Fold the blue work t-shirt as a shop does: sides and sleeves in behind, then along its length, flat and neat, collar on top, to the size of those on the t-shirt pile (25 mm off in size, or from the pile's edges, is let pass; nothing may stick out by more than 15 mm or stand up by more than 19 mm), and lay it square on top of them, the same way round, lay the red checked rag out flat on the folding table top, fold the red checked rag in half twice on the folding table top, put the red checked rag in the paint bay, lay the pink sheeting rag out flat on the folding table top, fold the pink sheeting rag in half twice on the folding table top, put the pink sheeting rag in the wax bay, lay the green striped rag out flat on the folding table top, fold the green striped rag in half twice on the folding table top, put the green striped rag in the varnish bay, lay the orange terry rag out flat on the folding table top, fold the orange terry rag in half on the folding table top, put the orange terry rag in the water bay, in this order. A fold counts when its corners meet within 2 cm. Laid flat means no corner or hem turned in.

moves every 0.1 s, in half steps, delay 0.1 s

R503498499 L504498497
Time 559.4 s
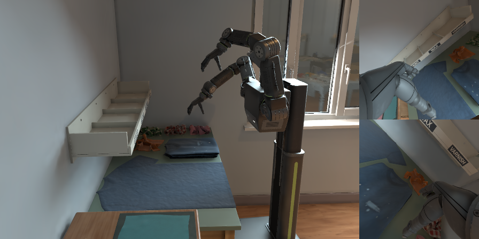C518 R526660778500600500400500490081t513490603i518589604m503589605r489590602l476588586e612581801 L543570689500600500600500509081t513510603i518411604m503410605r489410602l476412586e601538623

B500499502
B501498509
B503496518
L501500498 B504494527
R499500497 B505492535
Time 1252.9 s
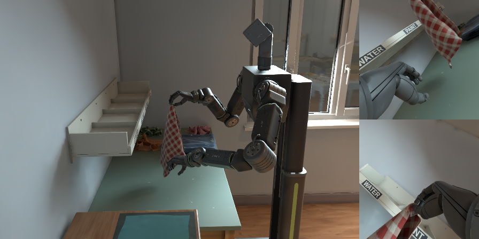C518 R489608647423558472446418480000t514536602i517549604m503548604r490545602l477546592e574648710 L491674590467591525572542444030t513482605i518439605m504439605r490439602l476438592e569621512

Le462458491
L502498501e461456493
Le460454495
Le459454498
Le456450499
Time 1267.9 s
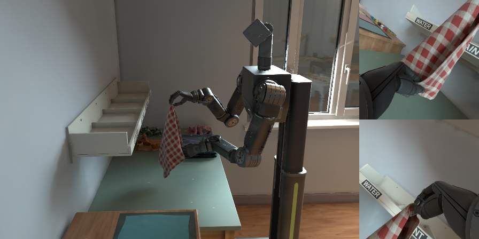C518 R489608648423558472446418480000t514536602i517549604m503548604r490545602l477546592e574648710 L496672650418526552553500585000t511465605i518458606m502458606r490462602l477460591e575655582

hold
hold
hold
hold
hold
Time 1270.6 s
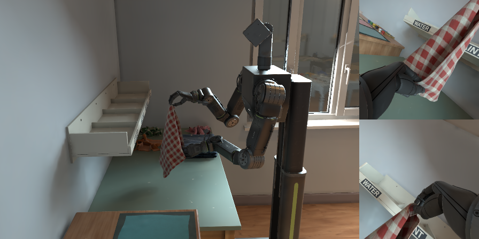C518 R488608648423558474445419481000t514536602i517549604m503548604r490545602l477546592e573648709 L499672647420530552556507583000t510465605i518458606m502458606r490462602l477460591e581656577

R498506504500508496500 L532476445467510504500
R496506503500508496500 L529474443466510506500
R496506505500508496500 L524474443466512506500
R495506506502510496500 L520472443465512504500e522496435
R497506507502510496500 L516470441465512504500e528494440
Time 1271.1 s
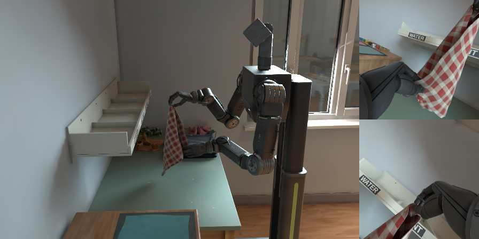C518 R487610650424561479441421484000t514536602i517549604m503548604r490545602l477546592e573649706 L505667634423541549563529572000t510465605i518458606m502457606r490462602l477460591e587657563

R497506507502510496500 L512468442465510504500e524492443
R498508508502508496500 L506466441467510504500
R498508508502508496500 L498462442467510504500
R497508507502508496500 L489458442467510504500
R494508508501508498500 L483454441469510505500
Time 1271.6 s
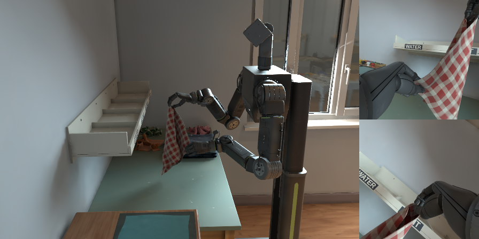C518 R487612651424563484438422487000t514536602i517549604m503548604r490545602l477546592e574650704 L506660623426550545567545560000t510465605i518458606m502457606r490462602l477460591e589654550

R495508506499508497500 L481452442471510504500
R494508508499508497500 L480452444471510504500
R494508508500508496500 L480452449471508504500
R494508508502508496500 L478450452471508504500e465466442
R494510508 L475450453471508504500
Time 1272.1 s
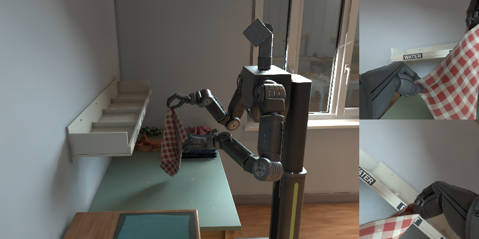C518 R485614653425565488436424490000t514536602i517549604m503548604r490545602l477546592e574651702 L502651611428557538569558544000t510465605i518458606m502457606r490462602l477460591e585648538

R493510510501506498500 L473448454471510504500
R493512510501508498500 L470448455470510504500
R494512508500508496500 L468444459468510503500
R495512506500508496500 L466442464468510503500
R493512506500508496500 L463442470465512504500
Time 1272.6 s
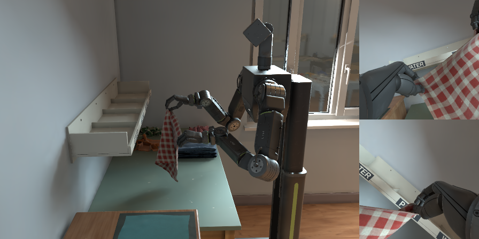C518 R483616655426567492434425493000t514536602i517549604m503548604r490545602l477546592e574651700 L495640602429563530570567525000t510465605i518458606m502457606r490462602l477460591e576640527

R492514507502510496500 L458444472465512504500
R492516507502510496500 L456444475467512504500
R493516506502508496500 L457444480468510503500e445446472
R491516505502508496500 L457444482470510504500
R493514506501508498500 L460450486470510504500
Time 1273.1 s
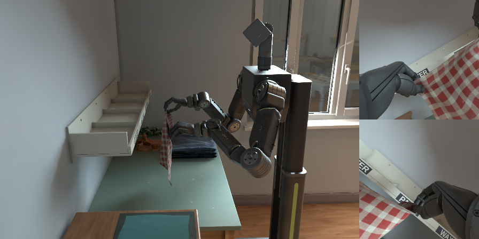C518 R481620656427569497431427497000t514536602i517549604m503548604r490545602l477546592e574652697 L486629596429568520570572503000t510465605i518458606m502457606r490462602l477460591e566629521

R495512506501506498500 L464456488474508503500
R497510505501504498500m500498500 L472466489479506501500
R498506504 L479474493486504502500
R499504502500502500500 L488484497
Rt500506498i500495499
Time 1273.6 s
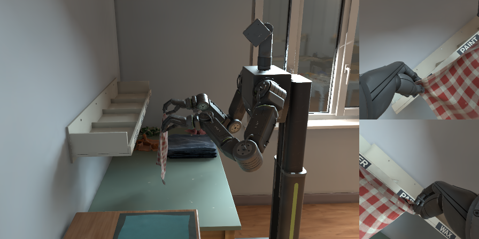C518 R479622657428570500430428499000t514536602i517549604m503548605r490545602l477546592e575653696 L479621593429569512568572488000t510465605i518458606m502457606r490462602l477460591e560623519

Rm500498499
hold
Rt499507497m500497499r500499500l500499500
Ri500495498
hold
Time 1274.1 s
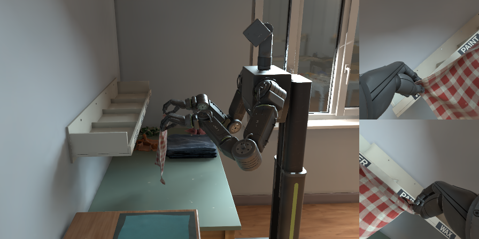C518 R479622657428570500430428499000t515536603i518548605m503547605r490544602l476546592e575653696 L479621593429569512568572488000t510465605i518458606m502457606r490462602l477460591e560623519

hold
L503498504
hold
hold
L504498502
